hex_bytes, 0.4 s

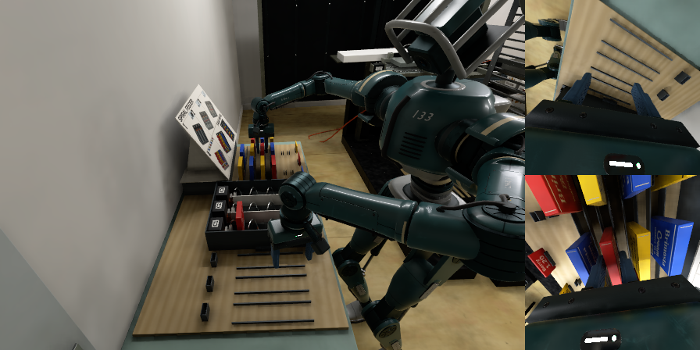R -30 589 1103, 0 100 0, -100 0 -1, 25. L 45 529 440, -4 100 5, -96 -2 -26, 72. Base. Camera 678, -3 55 84, 100 5 0

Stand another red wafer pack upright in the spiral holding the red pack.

8008007AD8067F780AE3380080080080080080058F800800800
